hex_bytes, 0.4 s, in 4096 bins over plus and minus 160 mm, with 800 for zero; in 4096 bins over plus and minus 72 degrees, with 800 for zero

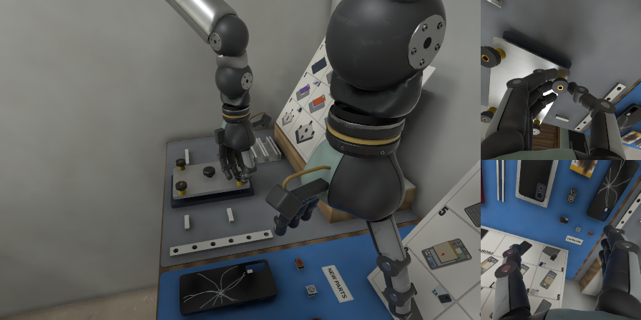R 100 271 224, 0 100 0, -57 0 82, 126, tips 0 -75 145, 23 74 147, 0 74 147, -23 74 147. L -20 396 577, 0 100 0, 53 0 -84, 20, tips 0 19 144, 23 -13 145, 0 -19 147, -23 -13 145. Base. Camera 464, -3 53 85, 100 5 0

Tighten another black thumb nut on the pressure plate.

80080080080080080000080080080080080080080080080080080080080B8048018007F6CC5D9780086382080080080080079A822800800800800800800
